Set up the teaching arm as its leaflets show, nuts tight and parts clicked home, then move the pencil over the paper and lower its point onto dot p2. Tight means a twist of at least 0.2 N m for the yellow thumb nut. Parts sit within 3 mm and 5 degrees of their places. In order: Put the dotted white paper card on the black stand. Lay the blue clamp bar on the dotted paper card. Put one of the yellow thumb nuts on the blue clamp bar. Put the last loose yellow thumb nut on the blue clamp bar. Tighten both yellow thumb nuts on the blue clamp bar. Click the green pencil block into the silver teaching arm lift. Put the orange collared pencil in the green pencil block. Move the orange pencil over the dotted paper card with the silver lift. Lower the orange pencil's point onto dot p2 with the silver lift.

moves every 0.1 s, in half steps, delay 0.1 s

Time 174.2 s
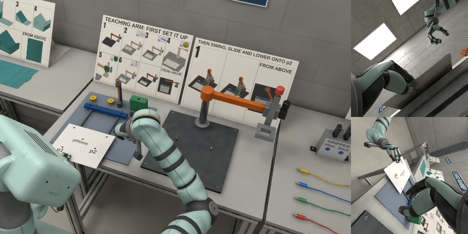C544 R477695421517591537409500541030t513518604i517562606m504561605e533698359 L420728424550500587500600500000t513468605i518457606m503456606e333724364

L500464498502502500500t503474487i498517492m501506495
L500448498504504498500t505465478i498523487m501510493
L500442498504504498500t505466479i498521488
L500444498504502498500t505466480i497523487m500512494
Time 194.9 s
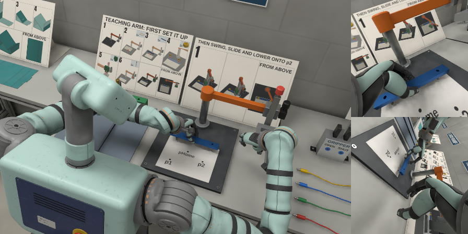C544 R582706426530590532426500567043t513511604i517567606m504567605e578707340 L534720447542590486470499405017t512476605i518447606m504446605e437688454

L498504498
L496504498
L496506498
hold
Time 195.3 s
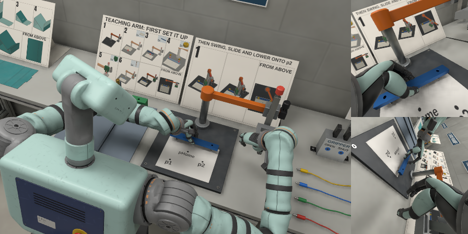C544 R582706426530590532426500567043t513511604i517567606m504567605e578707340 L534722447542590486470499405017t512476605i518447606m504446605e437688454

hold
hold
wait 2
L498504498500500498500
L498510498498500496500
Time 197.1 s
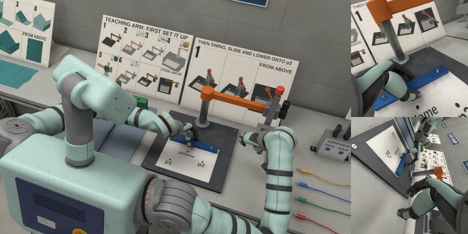C544 R582706426530590532426500567043t513511604i517567606m504567605e578707340 L534726447543589484470498405038t512486605i518435606m504435605e436691453

Li499500500
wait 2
L486474501
L470452505502502502500
L441456510505508506500m500501500e455474529
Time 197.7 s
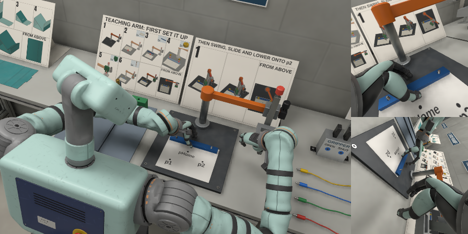C544 R582706426529590532426500567043t513511604i517567606m504567605e578707340 L532722448543589485470498405040t512487605i517435606m503432605e435691454

L413468515505510508500m500503500e429478536
L403476516505512508500e417482533
L401480519505512510500
L402482521503512510500
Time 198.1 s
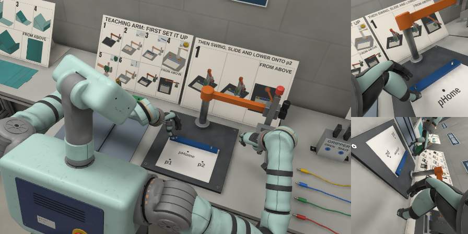C544 R582706426530590532426500567043t513511604i517567606m504567605e578707340 L514716451538591485462501407039t512487605i517435606m503435605e421686461

L402484521503512510500
L402486525505512512500
L403488531505512512500
L403490536505512510500
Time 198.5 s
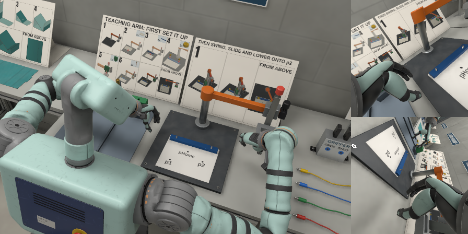C544 R582706426529590532426500567043t513511604i517567606m504567605e578707340 L493713457530594486454502411039t512487605i517435606m503435605e400682465

L406492538503512510500
L408496542503512510500
L410498546505510510500
L413500550505510508500
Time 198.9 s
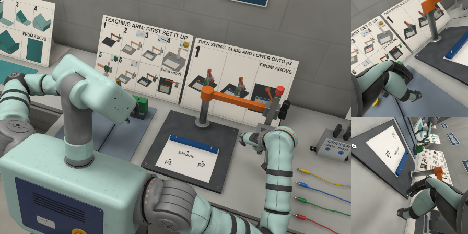C544 R582706426529590532426500567043t513511604i517567606m504567605e578707340 L472713466522597487446501416039t512487605i517435606m503435605e378678461

L413502552505510508500
L413502554505510510500
L415502555505510510500
L417504555505512508500
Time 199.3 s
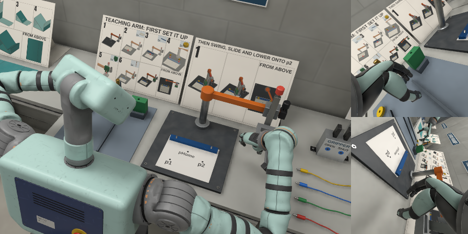C544 R582706426530590532426500567043t513511604i517567606m504567605e578707340 L453714478515598489440501420039t512487605i517435606m503435605e360673453

L424506556505510508500
L457506565505508506500
L492510573503506506500
L517510563
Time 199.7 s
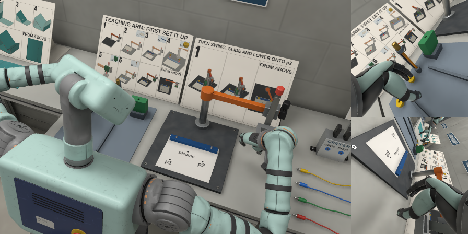C544 R582706426530590532426500567043t513511604i517567606m504567605e578707340 L440715493510599491434500425039t512487605i517435606m503435605e352670448

L529506541
L520500518
hold
hold
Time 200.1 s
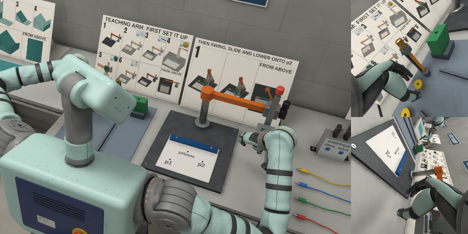C544 R582706426530590532426500567043t513511604i517567606m504567605e578707340 L445717501509599491434499425039t512487605i517435606m503435605e359673453

hold
L500498500
hold
L502500500
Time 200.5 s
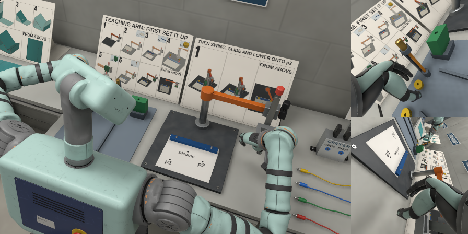C544 R582706426530590532426500567043t513511604i517567606m504567605e578707340 L445717501509599491434500425039t512487605i517435606m503435605e359673453

L509518507
L516538514502502500500
L513544511
L504538504
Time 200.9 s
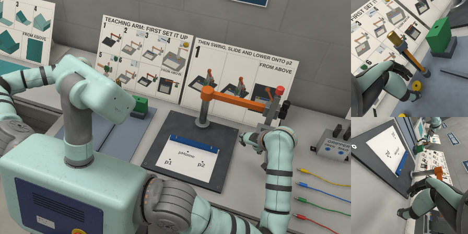C544 R582706426530590532426500567043t513511604i517567606m504567605e578707340 L447723503509599492433500426039t512487605i517435606m503435605e362677454

L500520500
hold
L498498496
Lt501497500i500503500m500503500
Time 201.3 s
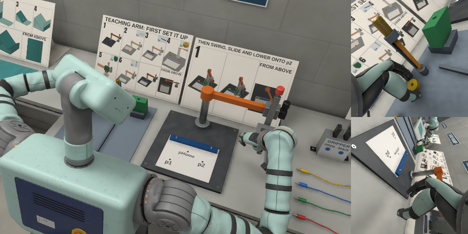C544 R582706426530590532426500567043t513511604i517567606m504567605e578707340 L448727503509599492433500426039t512487605i517435606m503435605e363680454

Lt501495500i500506500m500505500
Lt500495500m500505500
Lt500495500i500506500m500506500
Lt500495500i500506500m500506500
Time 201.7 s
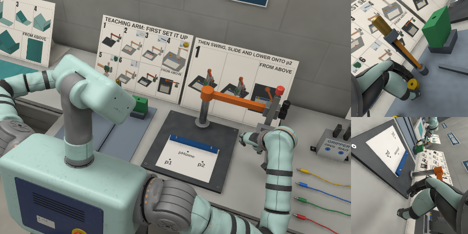C544 R582706426530590532426500567043t513511604i517567606m504567605e578707340 L447727503509599492433500426030t513483605i517440606m503440605e362680454

Lt500495500i500506500m500506500
Lt500495500i500506500m500506500
Lt500500499i500501500m500506500
Lt500495499i500504499m500501499
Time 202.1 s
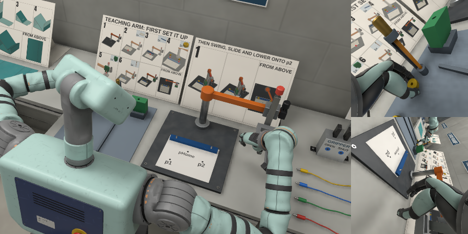C544 R582706426530590532426500567043t513511604i517567606m504567605e578707340 L447727503509599492433500426022t513480605i517445606m503446606e362680454

Lt501490498i500506498m500501499
Lt501486496i500508497m501502498
Lt501489498i500506498
L500494498t500489497i500507498
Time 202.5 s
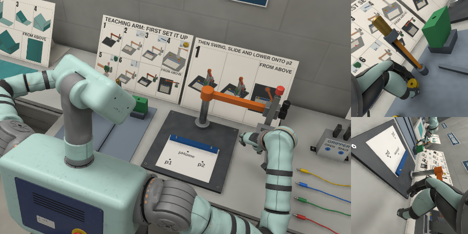C544 R582706426530590532426500567043t513511604i517567606m504567605e578707340 L447727503509599492433500426020t513479604i518445605m503446605e362680454

L500484498m500504499
L498472500i499508498
L498470498t501489498
L500472498
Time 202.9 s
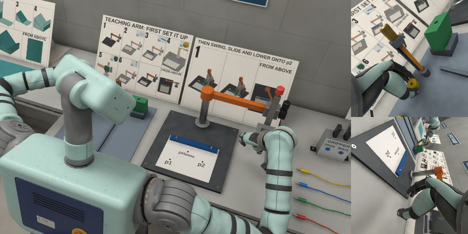C544 R582706426530590532426500567043t513511604i517567606m504567605e578707340 L447724503509599492433500426020t512479604i518446605m503446606e362679454

Lt502488497
L498492498m500504498
L498496498
hold
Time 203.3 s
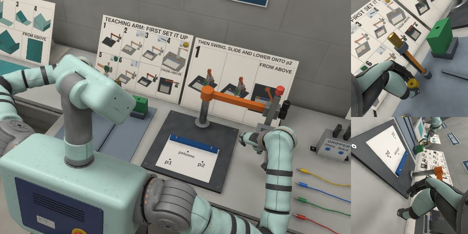C544 R582706426530590532426500567043t513511604i517567606m504567605e578707340 L447721503509599492433500426020t513479605i518445606m503446605e362677454

Lt500487497i500509498
hold
hold
Lt501487497i499509497m501505499
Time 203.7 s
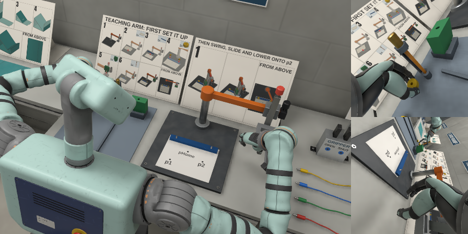C544 R582706426530590532426500567043t513511604i517567606m504567605e578707340 L447721503509599492433500426020t513479605i518446606m503446605e362677454

L500498498
Lt501486497
Li499509497m500505498
hold
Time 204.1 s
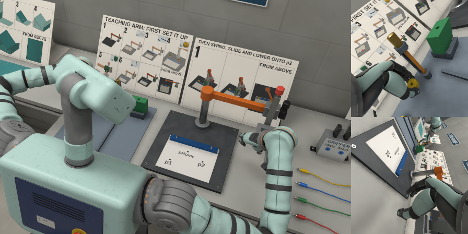C544 R582706426530590532426500567043t513511604i517567606m504567605e578707340 L448721503509599492433500426020t513479605i518446606m504446606e362677455

hold
L484482480
L472468461
L490472441
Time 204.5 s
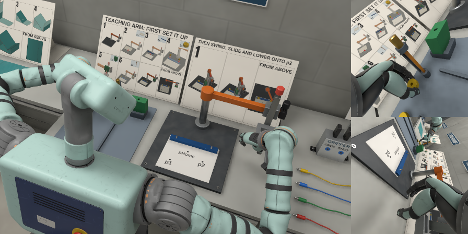C544 R582706426530590532426500567043t513511604i517567606m504567605e578707340 L445719501509599492433500426020t513479605i518446605m503446605e360676454

L516480428500498500500
L549486430
L572492436498498500500
L582494439498498500500
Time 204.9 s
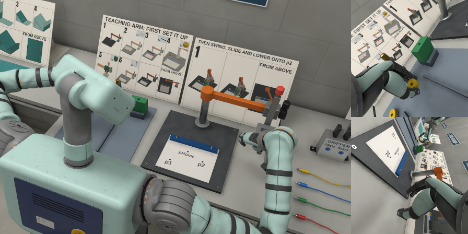C544 R582706426530590532426501567043t513511604i517567606m504567605e578707340 L452716486509599493434501425020t513479605i518446605m503446605e359673453

L582492439500498500500
L582490439500498500500
L580492439500498500500
L582494441500498498500
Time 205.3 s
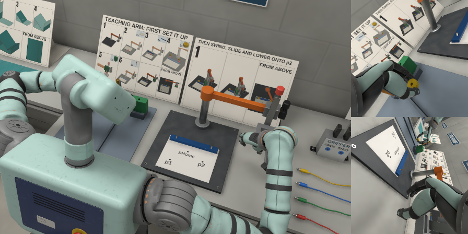C544 R582706426530590532426501567043t513511604i517567606m504567605e578707340 L470715473509599493436500423020t513479605i518446605m503446605e374676460

L585494445500498498500
L585494449500498500500
L587496450500498500500
L588496454500496500500
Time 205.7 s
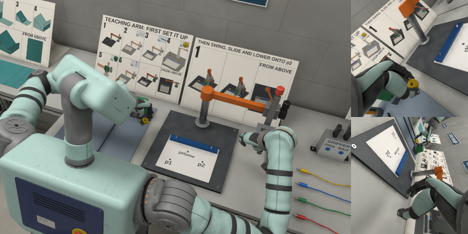C544 R582706426530590532426501567043t513511604i517567606m504567605e578707340 L490714461509599493437500422020t513479605i518446605m503446605e396677465

L588498456
L590498462500498498500
L593500468502498498500
L593502470502496498500
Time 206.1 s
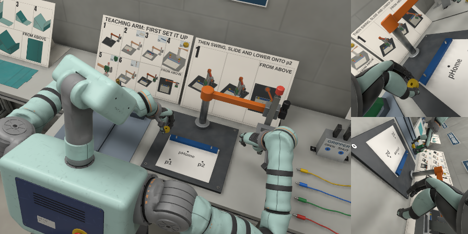C544 R582706426530590532426501567043t513511604i517567606m504567605e578707340 L511715452508599493439499421020t513479605i518446605m503446605e419676464

L594502474
L594502476500498498500
L594504478500498498500
L594504478502496498500t502486496
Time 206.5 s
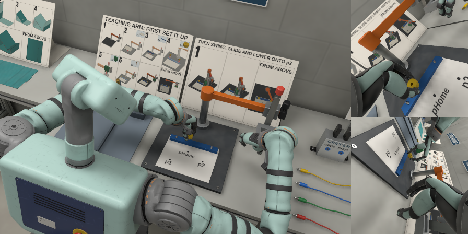C544 R582706426530590532426501567043t513511604i517567606m504567605e578707340 L532716446508599493441499419020t513479605i518446605m503446605e440676455

L590506476
L568508477e564486443
L542510481e542480459
L519504492e522490478
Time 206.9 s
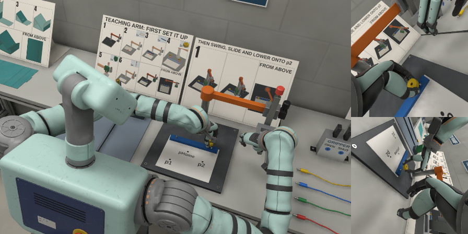C544 R582706426530590532426500567043t513511604i517567606m504567605e578707340 L550719441508600494442499419020t513479605i518446605m503446605e458674441

L504498498
L498496500500500498500
hold
hold
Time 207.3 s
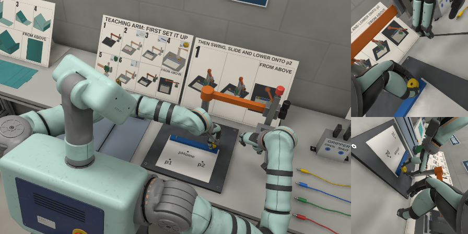C544 R582706426530590532426500567043t513511604i517567606m504567605e578707341 L552719441509599494442500419020t514479605i518446605m503446605e460672438

hold
L496498500500500502500
L494500503502498504500e509490493
L496502500e506486495
L496504498e504492498
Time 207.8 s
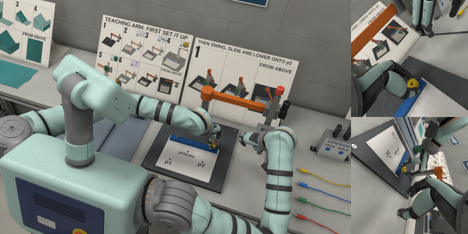C544 R582706426530590532426500567043t513511604i517567606m504567605e578707340 L552720441507600495442500418020t514479605i518446605m503446605e461671438

L496504500e504494496
L496504498500504500500e502494498
L496502498500516500500e497486506
L498498500500530500500e489480513
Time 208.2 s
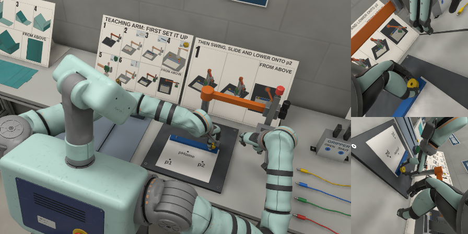C544 R582706426530590532426500567043t513511604i517567606m504567605e578707340 L551721441507600495442500419020t513479605i518446605m503447605e461669438

L498496498500538500500
L498496498498538500500t499486497
L498496498498538500500
L498496498500538500500
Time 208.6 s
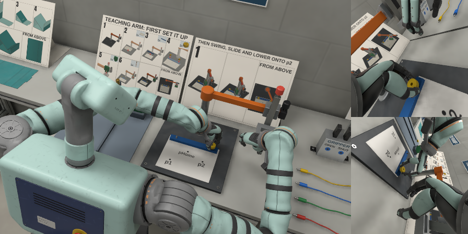C544 R582706426530590532426500567043t513511604i517567606m504567605e578707340 L551722441505600493423499436020t514479605i518446605m503447605e458667442

L498496498500538498500
L496498500500538498500
L496498500500538500500
L498496500500534500500
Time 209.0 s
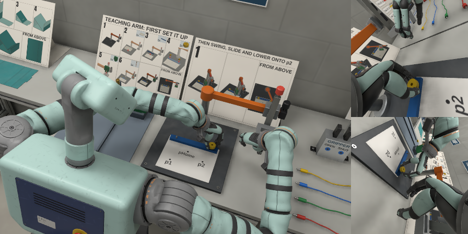C544 R582706426530590532426500567043t513511604i517567606m504567605e578707340 L551722441503600492408500462020t513479605i518446605m503447605e454671445

L498496498500522500500
hold
hold
hold
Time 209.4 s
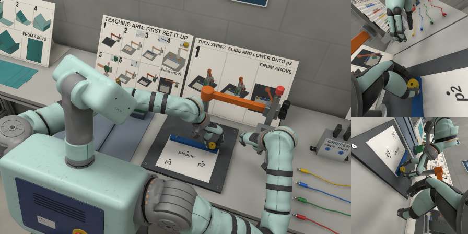C544 R582706426530590532426500567043t513511604i517567606m504567605e578707340 L551721441501600491402500478020t514479605i518446605m503447605e454673445

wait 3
L496496500
hold
hold
Lt499492498i500504499m500502499
Lt500499500i500500501m500501500
Lt500501500i500499500m500499500
Lt500502500i500499500m500498500
L496498498t500502500i500498499m500497500
Lt500503500i500497500m500497500
Lt499507499i500490499m500491500
Lt499505500m500491500
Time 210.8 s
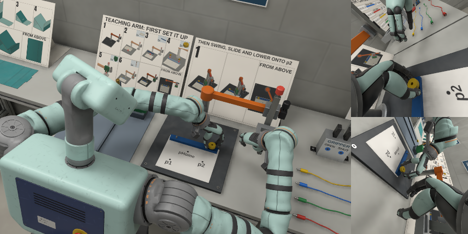C544 R582706426530590532426500567043t513511604i517567606m504567605e578707340 L551722441501600492403499478026t514482605i518443605m503444605e454673445

Li500494500
Lt499500500
hold
hold
